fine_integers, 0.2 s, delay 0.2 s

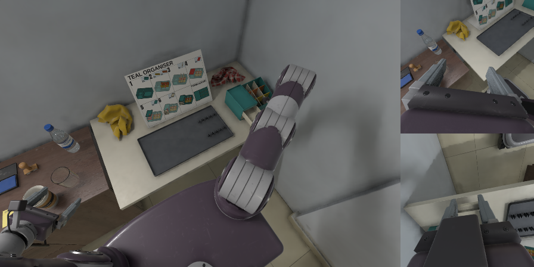R 294 -599 74, 3 1 -100, 1 100 1, 49. L 335 272 304, 66 -42 -63, -69 -67 -27, 94. Base. Head -30 59. Camera 0 -36 921, 44 -26 -86, -50 -87 0
29445,-59912,7363,204,31157,156,4906,33459,27176,30443,24632,-12332,13098,9400,0,0,0,-5237,10305

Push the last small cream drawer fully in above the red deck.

30857,-59825,7493,207,31140,156,3921,33464,27189,30436,24625,-12319,13101,9400,4,16,-3,-5228,10304
